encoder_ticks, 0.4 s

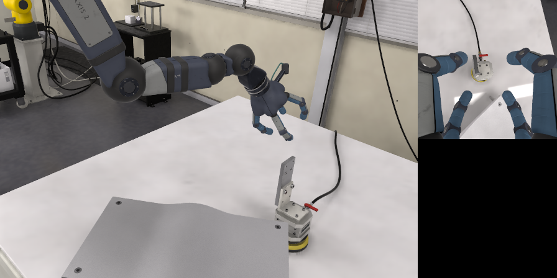R joints -67 17 84 0 -61 118, 222 517 433, 25 59 -76, 67 -68 -30, 81, tips 0 -49 147, 48 0 147, 0 48 147, -48 0 147. Torso joints 637. Base. Camera 648 -312 888, -56 67 -49, 75 66 4
1291,2241,3002,2043,1358,3392,81,0,-49,147,48,0,147,0,48,147,-48,0,147,637,0,0,2048

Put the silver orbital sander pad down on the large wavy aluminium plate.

1291,2241,3001,2043,1360,3392,81,0,-49,147,48,0,147,0,48,147,-49,0,147,595,0,0,2048
